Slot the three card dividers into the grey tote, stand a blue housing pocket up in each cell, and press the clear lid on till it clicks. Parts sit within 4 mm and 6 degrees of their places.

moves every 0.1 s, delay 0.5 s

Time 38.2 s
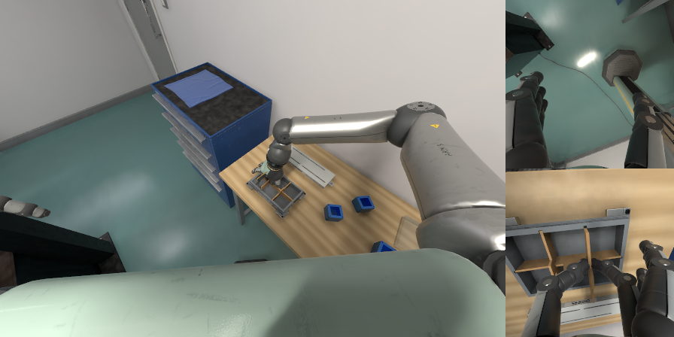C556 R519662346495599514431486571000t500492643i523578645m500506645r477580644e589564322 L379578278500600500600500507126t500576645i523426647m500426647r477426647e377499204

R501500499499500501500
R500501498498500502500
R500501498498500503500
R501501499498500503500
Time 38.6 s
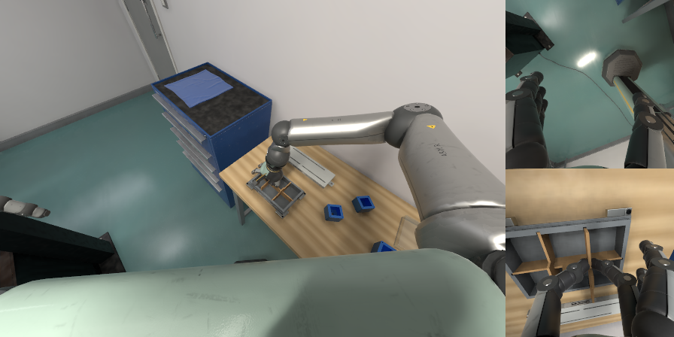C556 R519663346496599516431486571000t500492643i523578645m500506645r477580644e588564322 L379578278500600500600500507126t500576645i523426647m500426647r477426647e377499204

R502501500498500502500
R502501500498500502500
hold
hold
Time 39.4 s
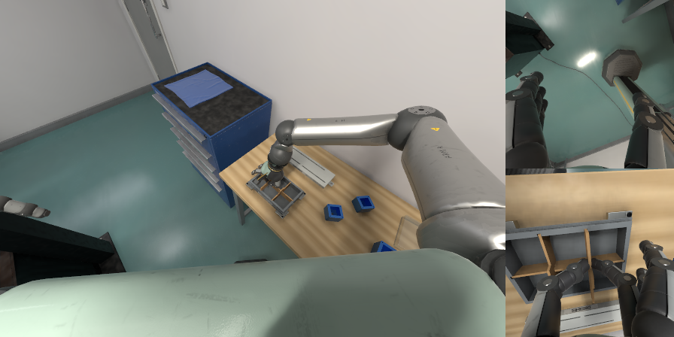C556 R519664345491599511432486572000t500492643i523578645m500506645r477580644e591565321 L379578278500600500600500507126t500576645i523426647m500426647r477426647e377499204

R501511499
R501510499
R501508499
R501505498
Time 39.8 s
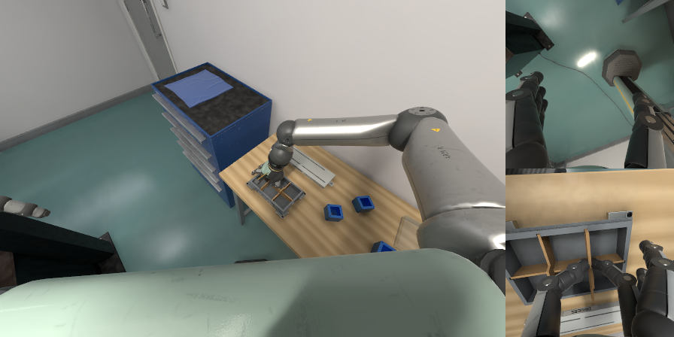C556 R519665346490599511432486572000t500492643i523578645m500506645r477580644e591566320 L379578278500600500600500507126t500576645i523426647m500426647r477426647e377499204

R500503498
hold
hold
hold
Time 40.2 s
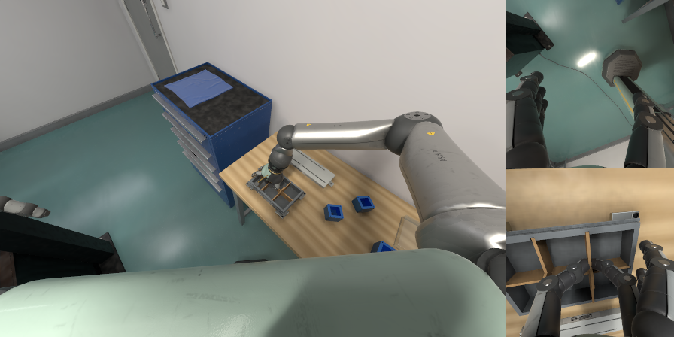C556 R519670346490599511432485572000t500492643i523578645m500506645r477580644e591569320 L379578278500600500600500507126t500576645i523426647m500426647r477426647e377499204

R501500499t500514493m500475486
Rt500499500m500499500
Rm500501500
R502499499
Rt500500499m500500499
R501498499t500499500
R501497499t500495500i500501499m500504499r500501499
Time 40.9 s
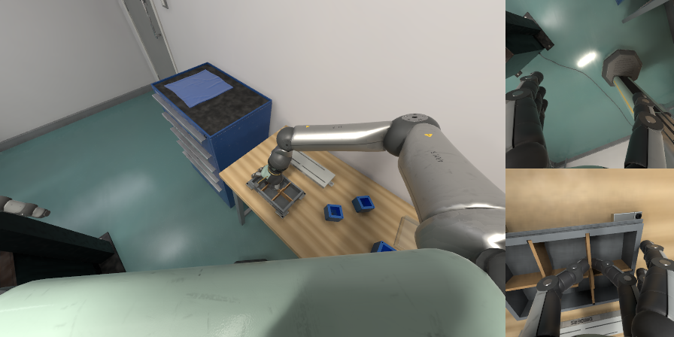C556 R518671345490599511432485572000t500491643i523578645m500507646r477580644e591569320 L379578278500600500600500507126t500576645i523426647m500426647r477426647e377499204

R501496499t500489501i500506497m500510500r500511493
R501494499t500485501i500517490m500514501r500514492e498494502
R501489499m500512501r500515490
R501480500i500512492r500512491
R501472501i500508494r500505496
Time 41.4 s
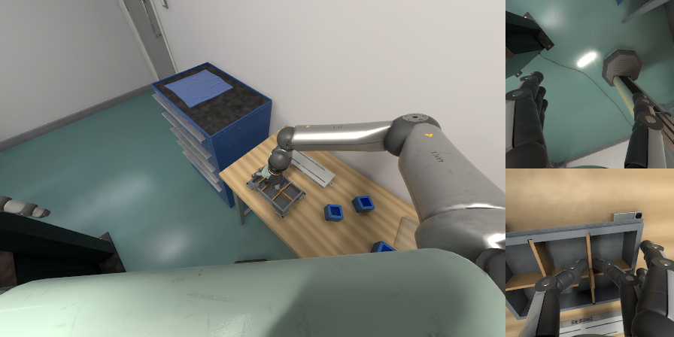C556 R519670345490599511432485572003t500489643i523578644m500510646r477580644e591569320 L379578278500600500600500507126t500576645i523426647m500426647r477426647e377499204

R501469499i500506496
R501471499r500504497
R501479500i500504497r500504496
R501489500r500504496
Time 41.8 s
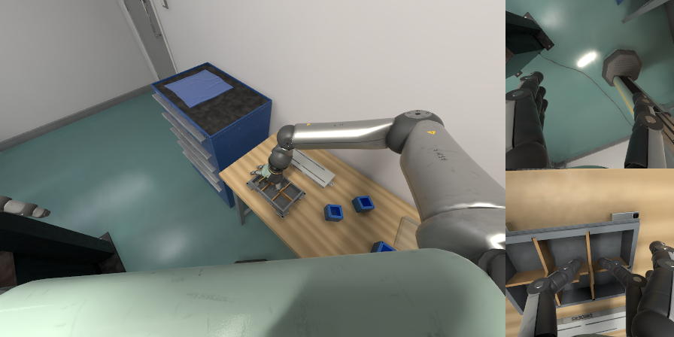C556 R519667345490599511432485572028t500476644i523593636m500522646r477595635e592566320 L379578278500600500600500507126t500576645i523426647m500426647r477426647e377500204

R501495499i500502498
hold
hold
hold
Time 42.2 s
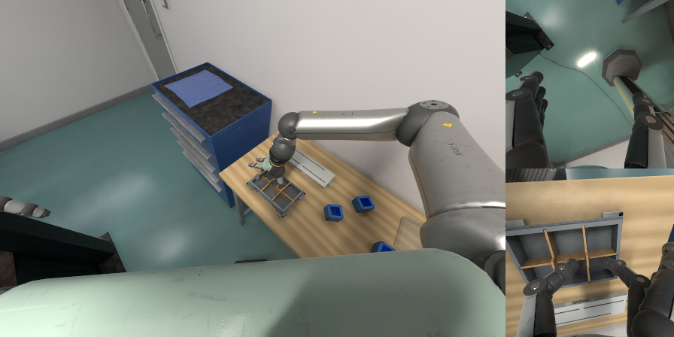C556 R519654346490599511432485572033t500474644i523600631m500524646r477599632e593560321 L379578278500600500600500507126t500576645i523426647m500426647r477426647e377500204

B499498498
B494492491
B488482481
B482473471
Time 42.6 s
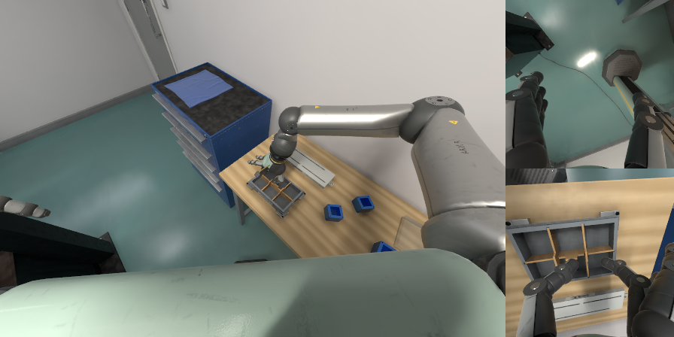C556 R519653346490599511432485572033t500474644i523602629m500524646r477599633e593559321 L379578278500600500600500507126t500576645i523426647m500426647r477426647e377499204

B476465462
B470459454
L502499498 B466453447
B463450444
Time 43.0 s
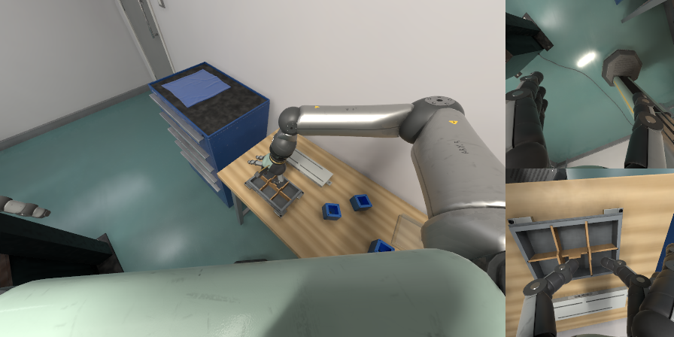C556 R520653345491599511432486572033t500474644i523602629m500524646r477599633e593559321 L380579278501600500600499507126t500576645i523426647m500426647r477426647e378499202

R499499499 B461447441
B461447440
B462448441
B464450444
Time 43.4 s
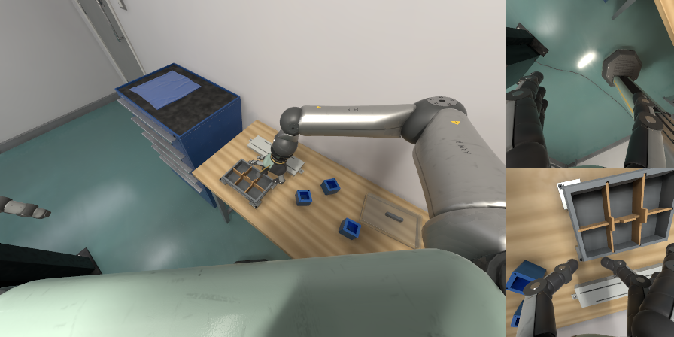C556 R519653345490599511432485572033t500474644i523602629m500524646r477599633e588559324 L379578278500600500600500507126t500576645i523426647m500426647r477426647e374499202

R500499499 B467455449
B471460455
B476467463
B483475472
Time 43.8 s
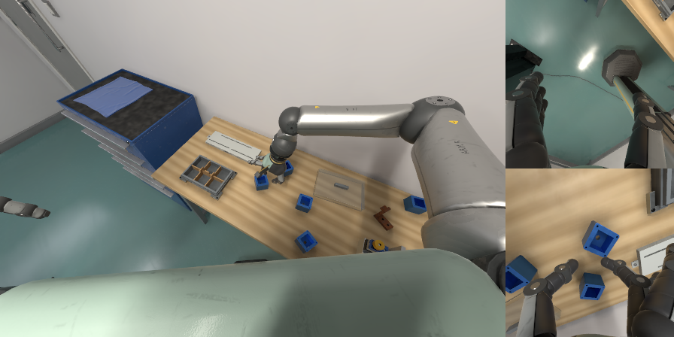C556 R518653345490599511432485572033t500474644i523602629m500524646r477599633e588559324 L378578278500600500600500507126t500576645i523426647m500426647r477426647e373500202

B488483481
B495492491
hold
hold
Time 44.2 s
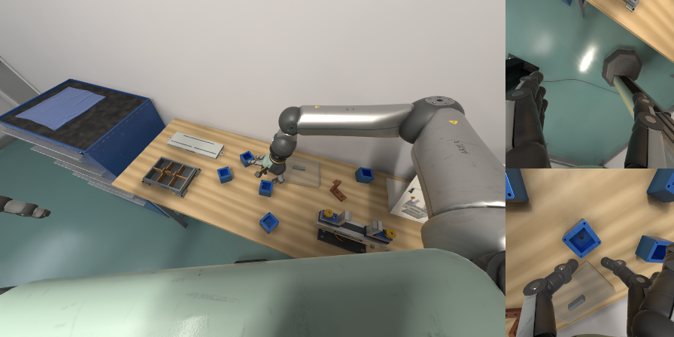C556 R518653346489599511432485572033t500474644i523602629m500524646r477599633e591559321 L378578278500600500600500507126t500576645i523426647m500426647r477426647e375499204

hold
hold
hold
hold
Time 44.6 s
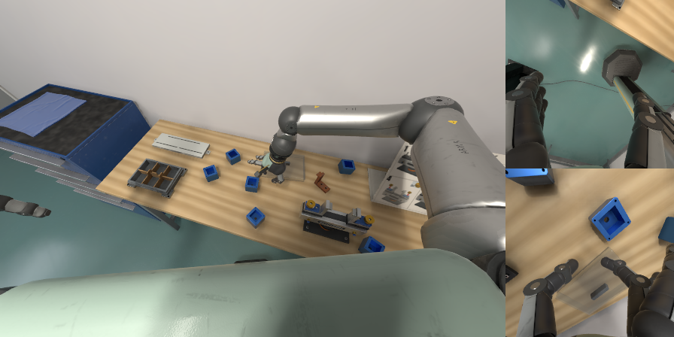C556 R518653346490599511432485572033t500474644i523602629m500524646r477599633e592559321 L378578279500600500600500507126t500576645i523426647m500426647r477426647e375499205

hold
hold
R500495500
R501488499500499500500
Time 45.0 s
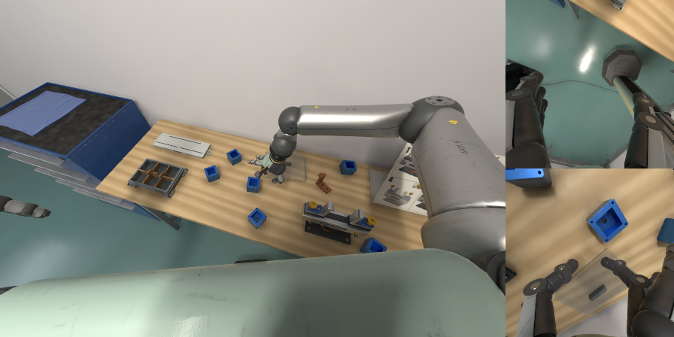C556 R519653346490599511432485572033t500474644i523602629m500524646r477599633e593559321 L379578278500600500600500507126t500576645i523426647m500426647r477426647e377500204

R502475499500496500500e501482501
R502462499500493499500e500467502
R502449500501487498500e497450501
R503442500501481497500e496441497
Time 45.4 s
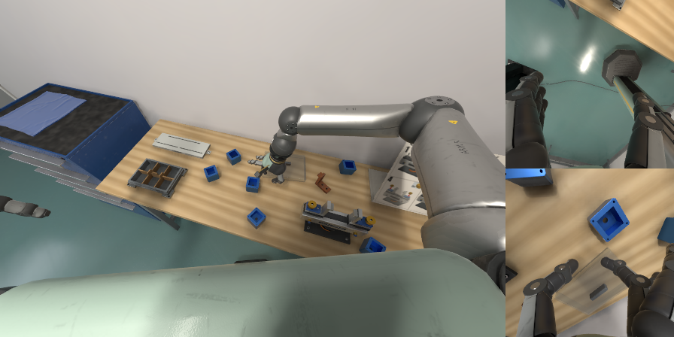C556 R519652346490599511432485572033t500474644i523602629m500524646r477599633e593559321 L379578278500600500600500507126t500576645i523426647m500426647r477426647e377500204

R506441502501478497500e497437491
R509447502500479497500e500445487
R514455502500482497500e505462486
R520465502500484498500e508472485
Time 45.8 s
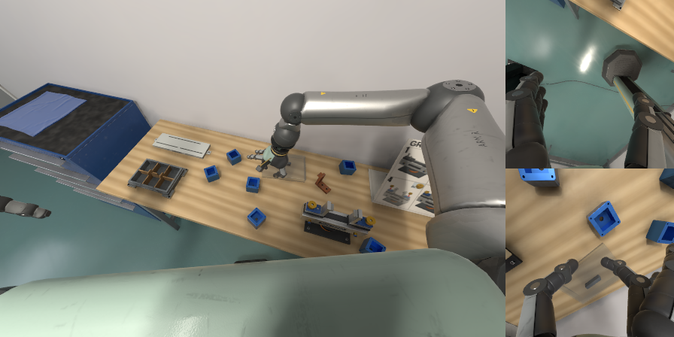C556 R519634346491599510421486560033t500474644i523602629m500524646r477599633e593546321 L379579278500600500600500507126t500576645i523426647m500426647r477426647e376500204

R529481504500485498500e515480484
R539492506500484498500e521489483
R549498508500482498500e527498482
R556499510501479497500e530501480
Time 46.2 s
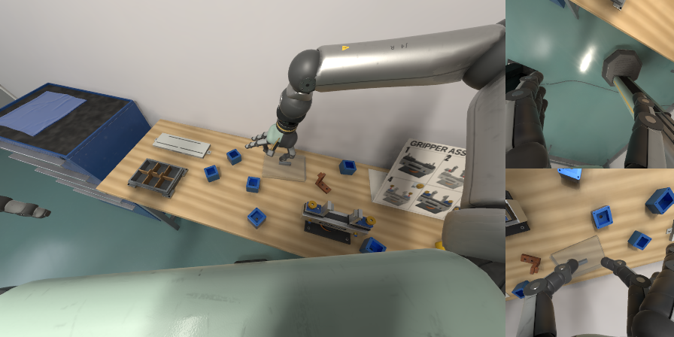C556 R524612347492599509406489534033t500474644i523602629m500524646r477599633e595522316 L379578278500600500600500507126t500576645i523426647m500426647r477426647e377499204

R561499512501477497500e530503479
R562500512500477497500e527504479
R562500511500477497500e523504480
R561499510500476497500e521507482
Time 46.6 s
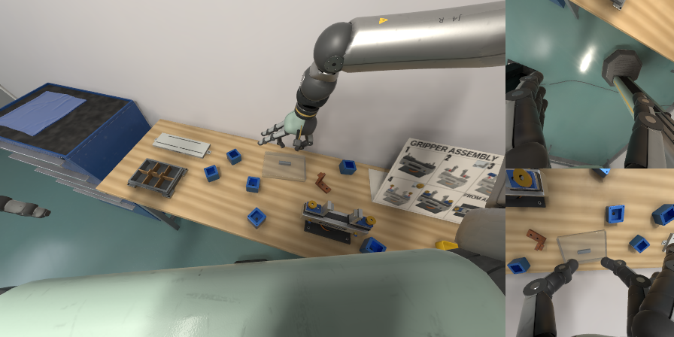C556 R538609350493599507401492512033t500474644i523602629m500524646r477599633e605517308 L379578278500600500600500507126t500576645i523426647m500426647r477426647e377500204

R560499509500476497500
R560500509500476497500
R559499510501476497500
R557498511501477497500
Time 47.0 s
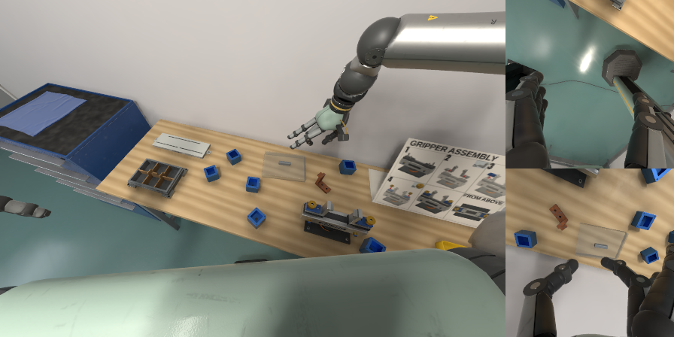C556 R568609356494600505404496473033t500474644i523602629m500524646r477599633e617518298 L378578278500600500600500507126t500576645i523426647m500426647r477426647e376500204

R551499510500480498500e501498498
R545501508500482498500
R535508506500484498500
R526517503500485498500
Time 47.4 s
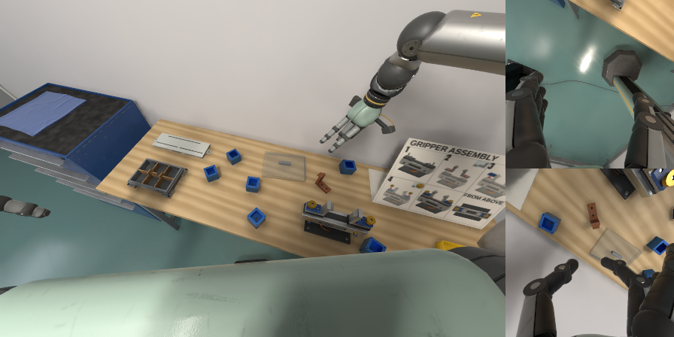C556 R591609360496600504417498444033t500474644i523602629m500524646r477599633e624521291 L378578278500600500600500507126t500576645i523426647m500426647r477426647e376500204

R518532502500484498500e501518508
R512546502500481498500e502529510
R508556503500479498500e501536512
R506559503500477499500e499539513
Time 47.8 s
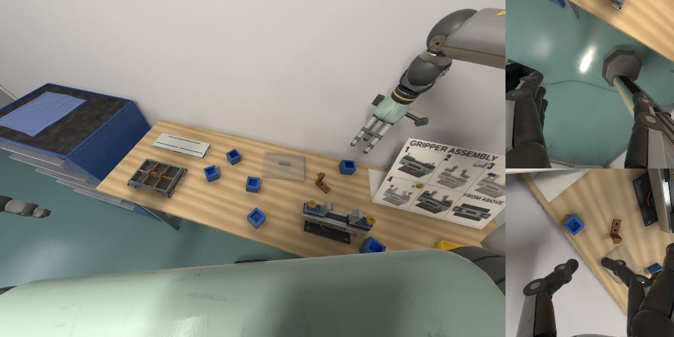C556 R612611364497600502437500422033t500474644i523602629m500524646r477599633e625522291 L378578278500600500600500507126t500576645i523426647m500426647r477426647e376500204

R504559500500478499500e497537512
R502555498500481499500e496533510
R501545497501487499500e496526507
R501534497501494499500e497519506
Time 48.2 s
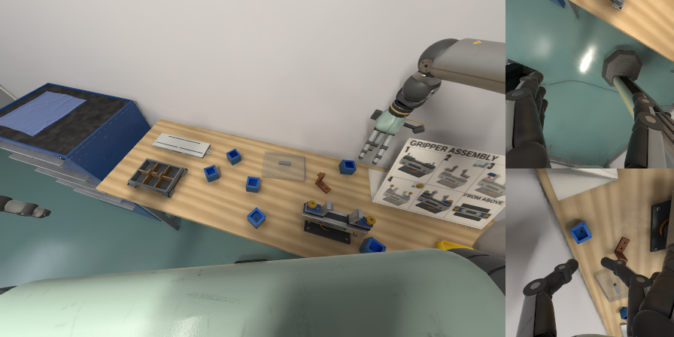C556 R617632365499600501463500407033t500474644i523602629m500524646r477599633e625533295 L378578278500600500600500507126t500576645i523426647m500426647r477426647e376500204

R500521498501498500500
R500511498
R500503499
R500500499500500500500
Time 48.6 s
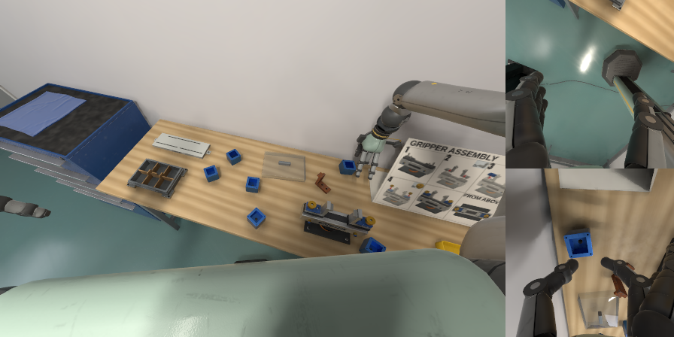C556 R618653365500600499486499401033t500474644i523602629m500524646r477599633e624548299 L378579278500600500600500507126t500576645i523426647m500426647r477426647e376500204

hold
hold
hold
hold
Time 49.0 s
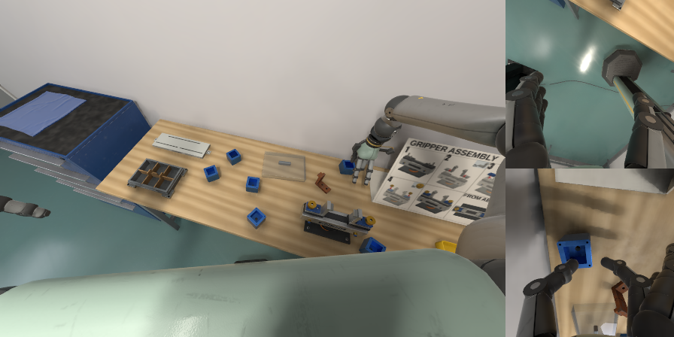C556 R619659365500600500487500401033t500474644i523602629m500524646r477599633e623550300 L378578278500600500600500507126t500576645i523426647m500426647r477426647e376500204

R499499499
hold
R499499499
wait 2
R500504499t500501500m500499500
R500510499500499500500t500504500m500496500
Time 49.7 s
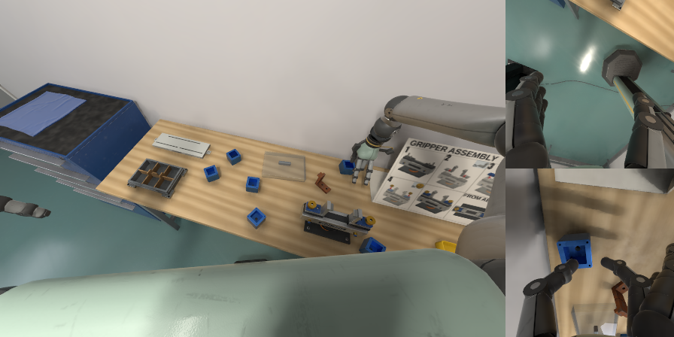C556 R618659365500600500487500401033t500474644i523602629m500524646r477599633e623550300 L378578278500600500600500507126t500576645i523426647m500426647r477426647e376500204

R501515499
R501516499m500496500
R500512499t500504500m500496500
R500507499m500496500
R500503499t500504500m500496500
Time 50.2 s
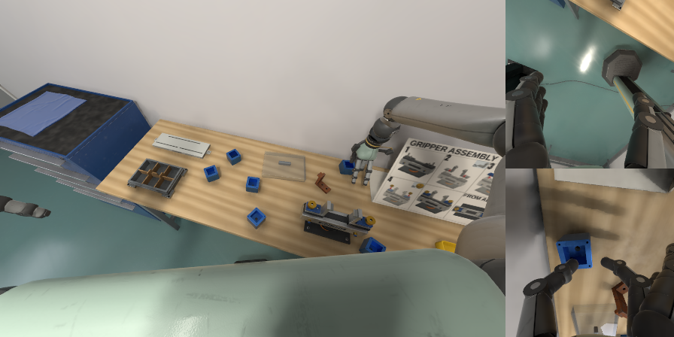C556 R618662365500600500488500401029t500475644i523602629m500522646r477599633e622552301 L378578278500600500600500507126t500576645i523426647m500426647r477426647e376500204

Rt500504500m500496500
Rm500496500
R500499499t500504500m500496500
Rm500496500
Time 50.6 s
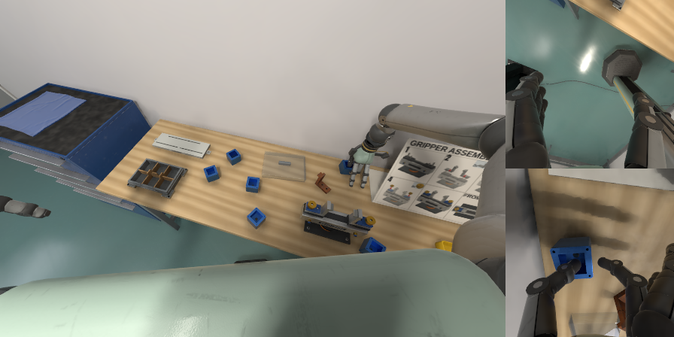C556 R618668365500600500488500401021t500479644i523602629m500518646r477599633e621555302 L378578278500600500600500507126t500576645i523426647m500426647r477426647e376500204

Rt500504500m500495500
Rm500495500
Rt500504501m500495500
Rt500505498i500499501m500490496r500504497
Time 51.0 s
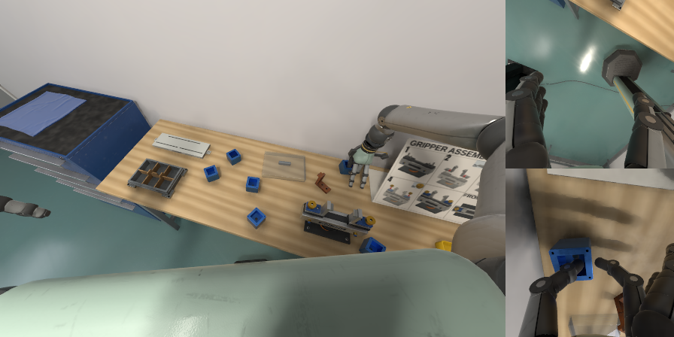C556 R619668365500600500488500401013t500483644i523602629m500514646r477599633e621555302 L378578278500600500600500507126t500576645i523426647m500426647r477426647e376500204

Rt500517491i500496504m500472483r500501499
Rt500528483i500494505m500459469r500497502
Rt500530481i500494505m500458466r500494505
Ri500494505m500457467r500494505
Ri500494505r500494505
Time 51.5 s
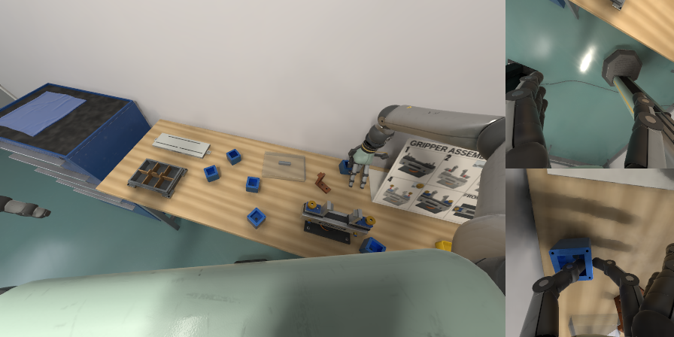C556 R619667365500600500488500401006t500486645i523602629m500510647r477599632e621555302 L378578278500600500600500507126t500576645i523426647m500426647r477426647e376500204

Ri500493505r500494504
hold
R500497499
R500494499i500496503r500495503
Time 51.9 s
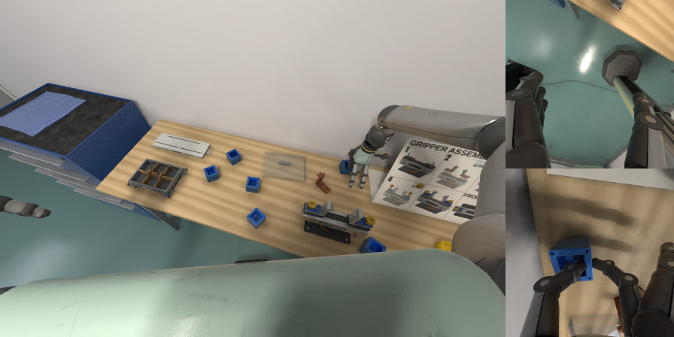C556 R619668365500600500488500401003t500488644i523597634m500508646r477596634e621555302 L378578278500600500600500507126t500576645i523426647m500426647r477426647e376500204

R500488499i500495503r500494503
R498476499
R496464498500499500500i500500499r500496502
R493456497500497500500i500499500r500495502
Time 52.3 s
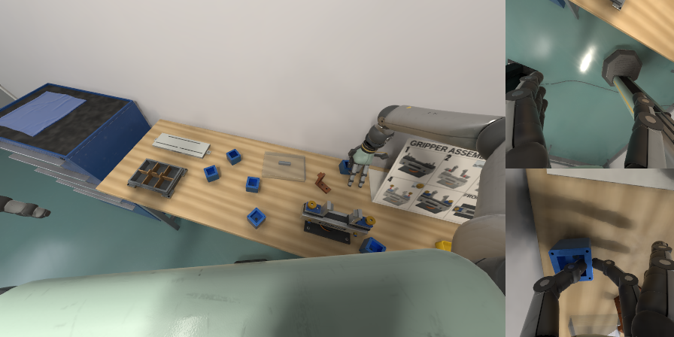C556 R619668365500600500488500401003t500488644i523589640m500508646r477590639e621555302 L378578278500600500600500507126t500576645i523426647m500426647r477426647e376500204

R488453496500496500500i500498501r500495502
R482456495500497500500i500495503
R476463494500497500500
R469474492500496500500e499486499
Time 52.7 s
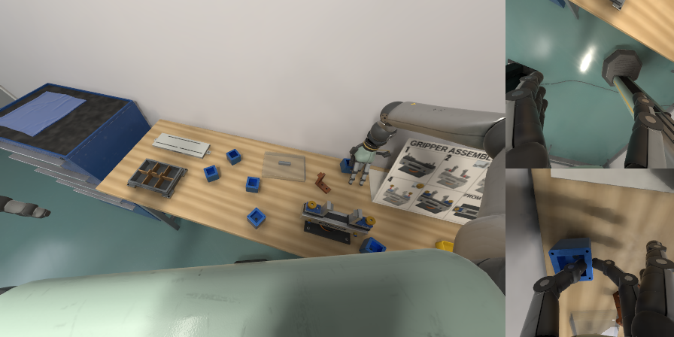C556 R618658365500600500489500401003t500488644i523584642m500508646r477583643e623550300 L378578278500600500600500507126t500576645i523426647m500426647r477426647e376500203

R462481490500496500500e496489503
R454490489500496500500e493494507
R448496488500496500500e490497511
R443499486500495500500e486498515
